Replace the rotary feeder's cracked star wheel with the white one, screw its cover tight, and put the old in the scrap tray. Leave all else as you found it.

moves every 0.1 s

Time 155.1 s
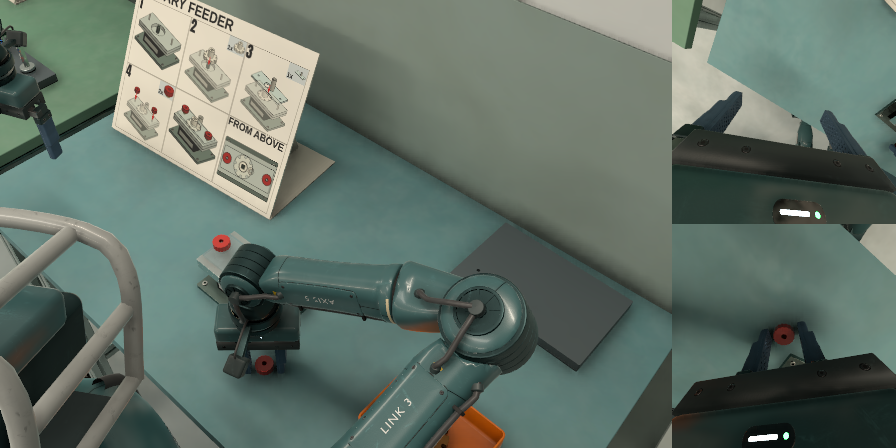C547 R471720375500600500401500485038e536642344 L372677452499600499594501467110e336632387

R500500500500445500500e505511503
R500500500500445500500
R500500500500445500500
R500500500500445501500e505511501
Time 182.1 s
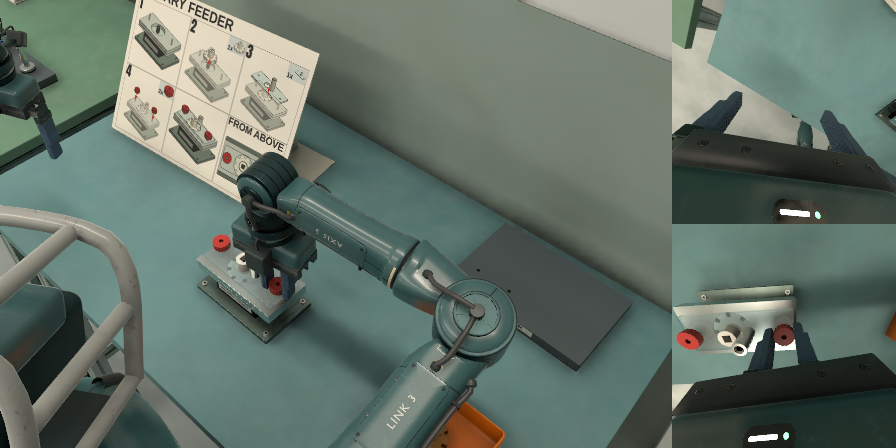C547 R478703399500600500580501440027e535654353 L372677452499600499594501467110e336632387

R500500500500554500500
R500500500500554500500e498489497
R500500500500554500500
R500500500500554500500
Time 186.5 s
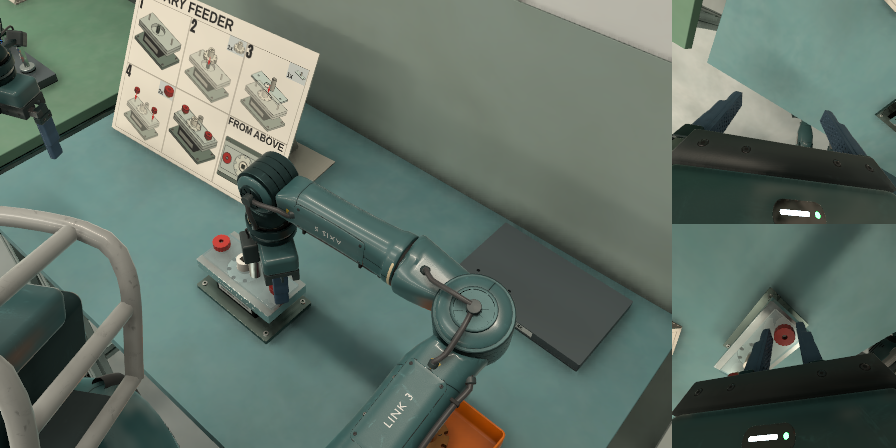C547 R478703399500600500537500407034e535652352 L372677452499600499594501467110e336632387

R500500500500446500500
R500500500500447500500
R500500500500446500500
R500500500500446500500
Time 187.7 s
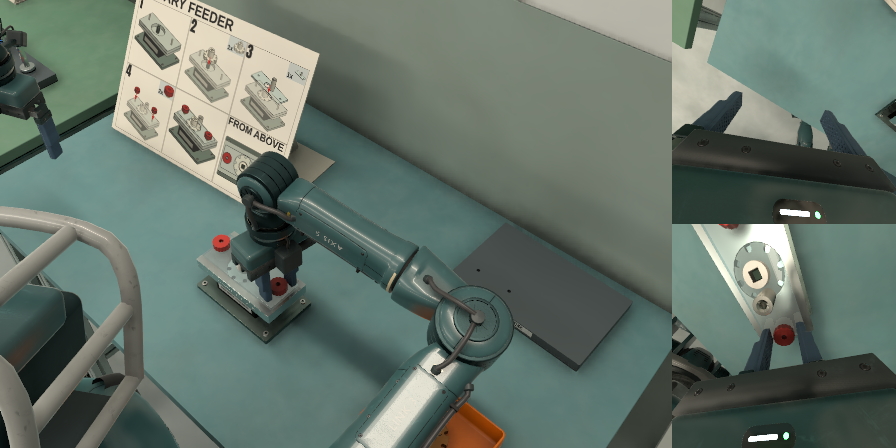C547 R476703401500600500575500566034e535661355 L372677452499600499594501467110e336632387

hold
hold
hold
hold
hold
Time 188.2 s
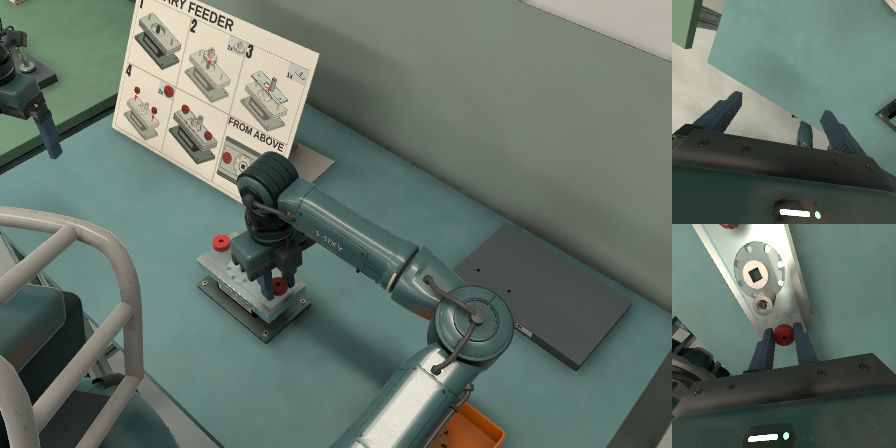C547 R476703401500600499575501566027e535661355 L372677452499600499594501467110e336632387

R500500500500521500500
R500500500500542500500e501493497
R500500500500550500500
R500500500500550500500
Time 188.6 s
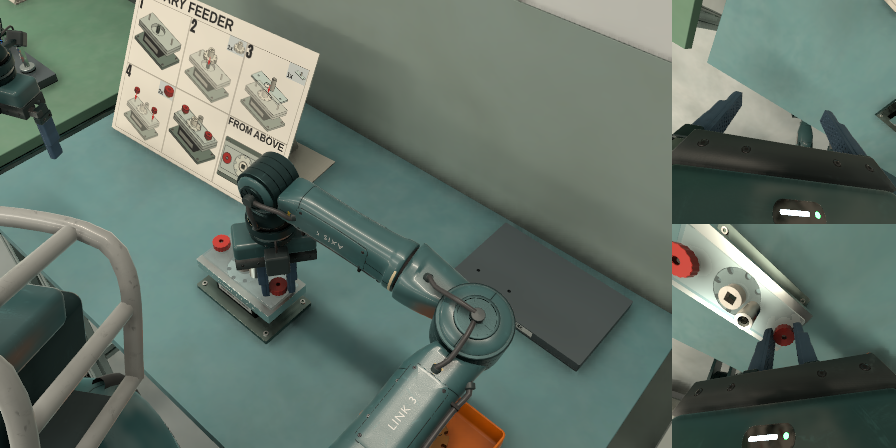C547 R477703400499600500599501513027e535658354 L372677452499600499594501467110e336632387

R500500500500550500500
R500500500500551500500e499490497
R500500500500550500500
R500500500500551500500
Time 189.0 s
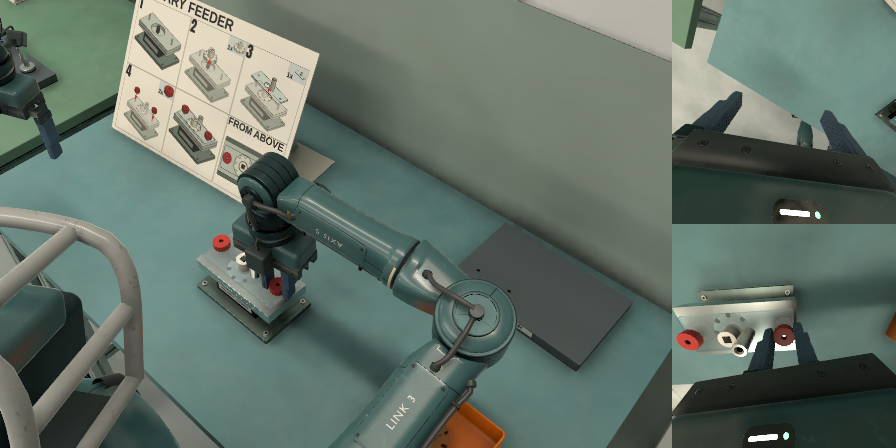C547 R478703400499600500586501449027e535655353 L372677452499600499594501467110e336632387

R500500500500551500500
R500500500500550500500e498489497
R500500500500550500500
R500500500500550500500
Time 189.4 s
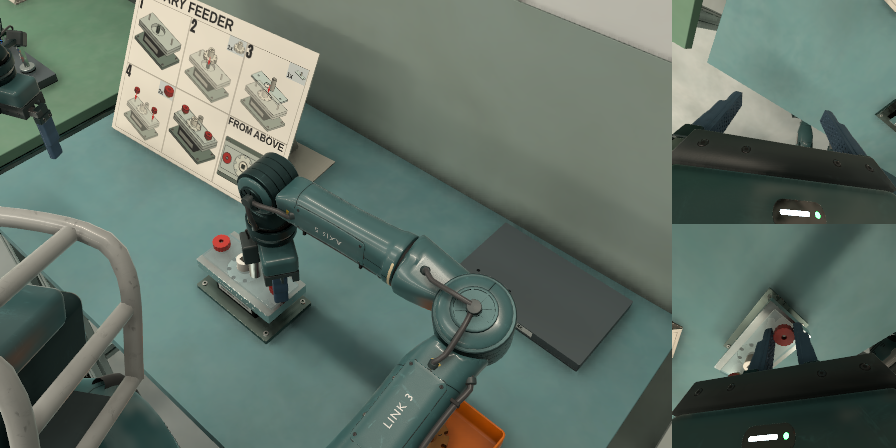C547 R478703398500600500517500401027e535651351 L372677452499600499594501467110e336632387

R500500500500551500500
R500500500500550500500
R500500501500550500500e497489497
R500500501500550500500
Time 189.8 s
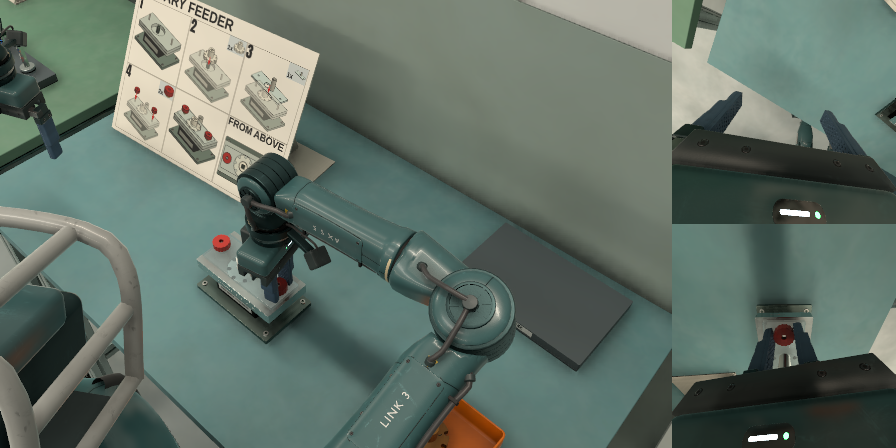C547 R477703398500600500445500416027e534647350 L372677452499600499594501467110e336632387

R500500501500551500500
R500500501500551500500
R500500501500551500500e496488496
R500500501500550500500
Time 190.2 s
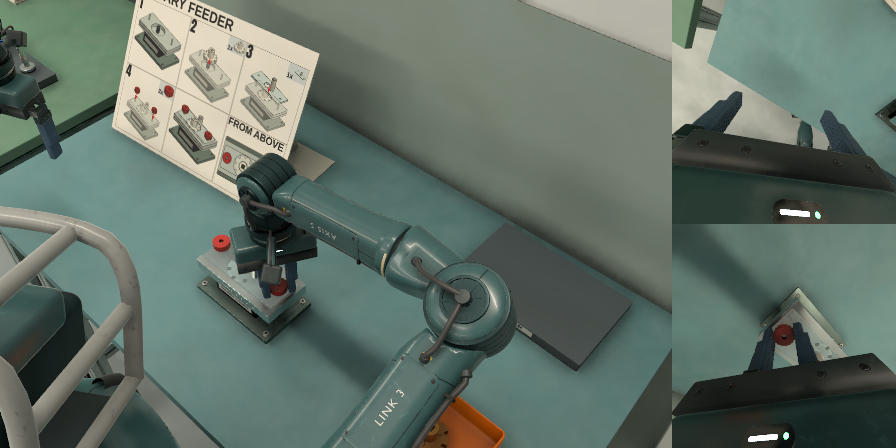C547 R476703398500600500405501469027e532643349 L372677452499600499594501467110e336632387

R500500501500550501500
R500500501500551501500
R500500501500551500500e494487495
R500500501500550500500
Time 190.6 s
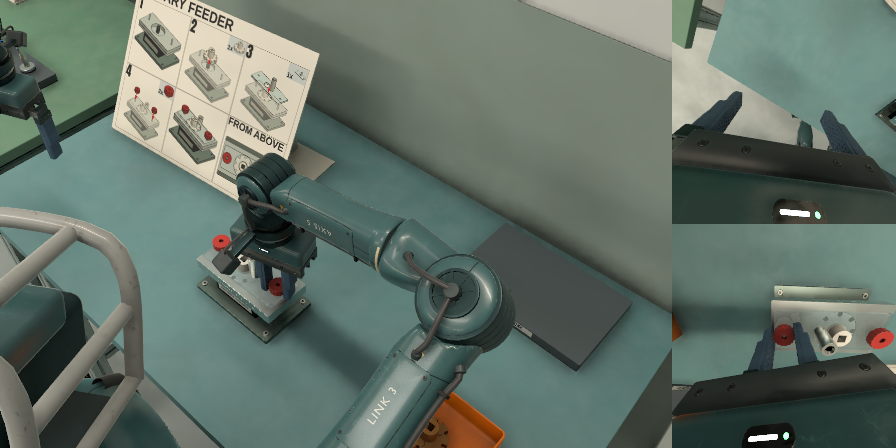C547 R475703399500600500414500551027e530638347 L372677452499600499594501467110e336632387

R500500501500545500500
R500500501500540500500
R501500501500535500500
R501500501500531500500
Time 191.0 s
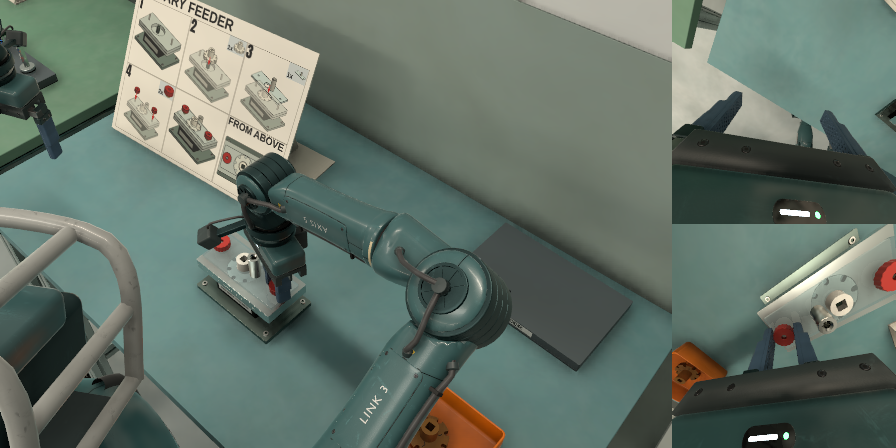C547 R475703399500600499455501589027e528634346 L372677452499600499594501467110e336632387

R501500501500529500500e495490496
R501500501501527500500
R501500501501524500500
R500500501500522500500
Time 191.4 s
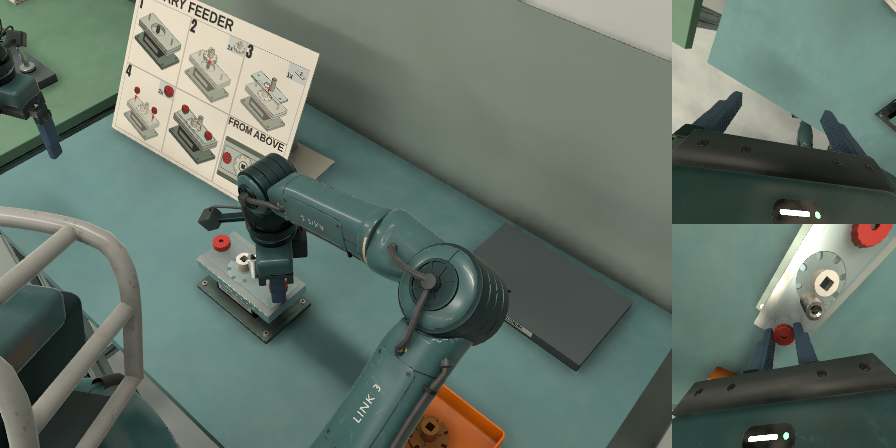C547 R475703400500600500491500600027e526630345 L372677452499600499594501467110e336632387

R500500500500521500500
R500500500500520500500
R500500500500518500500
R500500500500515500500
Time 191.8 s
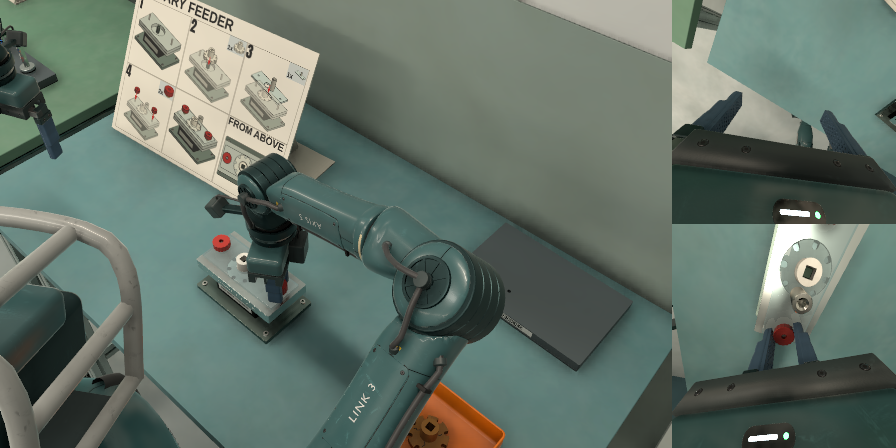C547 R476703400500600500517500599027e524628344 L372677452499600499594501467110e336632387

R500500500500510500500
hold
hold
R500500500500501500515
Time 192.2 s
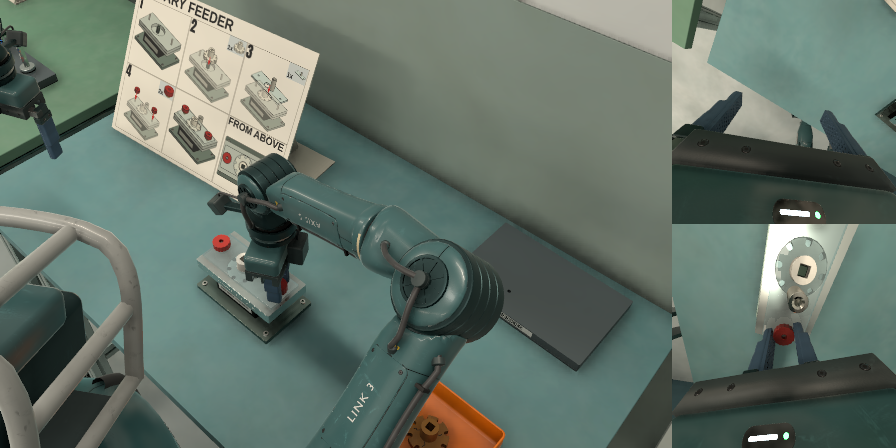C547 R476703400500600500522500598027e524628344 L372677452499600499594501467110e336632387

R500500500500501500511
hold
hold
R500499500
R500495500500499500500
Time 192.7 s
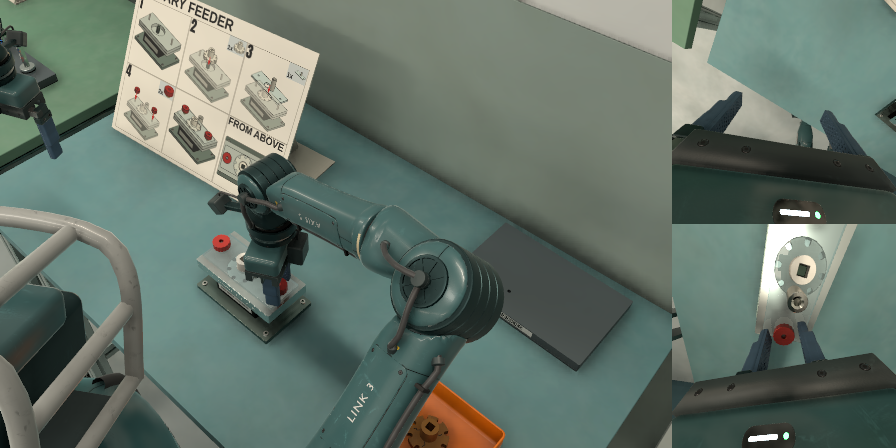C547 R476703400500600500523500597038e524628344 L372677452499600499594501467110e336632387

R500488500500498500500
R500476500500496500500
R500467497500495500522
R500464485500493500500
